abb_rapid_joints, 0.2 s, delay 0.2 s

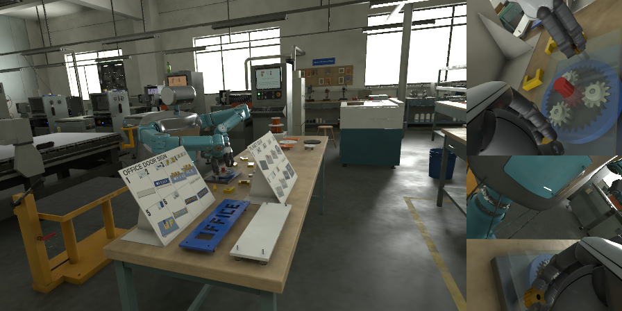R joints 99 32 -92 79 129 -83 -95, 493 -111 62, 1 10 -100, -73 68 6, 10, tips 13 35 122, 23 62 125, 3 59 124. L joints 117 31 -112 129 51 -62 80, 456 49 61, 3 4 -100, -86 51 -1, 6, tips 20 -38 122, 21 -56 123, 3 -62 125. Torso joints 210. Base. Camera 1463 -1292 518, -57 79 -23, 82 57 -6
T_ROB_R: MoveAbsJ [99.2,31.5,-91.8,78.7,128.8,-83.4,-94.9], vmax, fine, tool0;
T_ROB_R: g_MoveTo 10.0;
T_ROB_R: Set_thumb [12.8,35.3,122.5];
T_ROB_R: Set_index [23.3,61.8,124.7];
T_ROB_R: Set_middle [3.3,58.8,123.6];
T_ROB_L: MoveAbsJ [117.2,31.0,-112.1,128.8,51.3,-61.8,79.8], vmax, fine, tool0;
T_ROB_L: g_MoveTo 6.2;
T_ROB_L: Set_thumb [20.1,-37.7,121.9];
T_ROB_L: Set_index [20.8,-55.6,123.3];
T_ROB_L: Set_middle [3.1,-62.1,124.6];
Set_torso [209.9];
Set_base [0.0,0.0,0.0];

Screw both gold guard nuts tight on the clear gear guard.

T_ROB_R: MoveAbsJ [100.1,37.3,-93.4,86.3,128.5,-71.6,-81.0], vmax, fine, tool0;
T_ROB_R: g_MoveTo 0.2;
T_ROB_R: Set_thumb [23.2,63.3,110.1];
T_ROB_R: Set_index [20.3,37.8,114.7];
T_ROB_R: Set_middle [4.3,49.8,119.6];
T_ROB_L: MoveAbsJ [119.0,35.5,-114.3,126.2,58.2,-47.9,57.9], vmax, fine, tool0;
T_ROB_L: g_MoveTo 0.0;
T_ROB_L: Set_thumb [18.9,-61.9,111.5];
T_ROB_L: Set_index [19.8,-39.8,116.9];
T_ROB_L: Set_middle [4.3,-50.5,120.4];
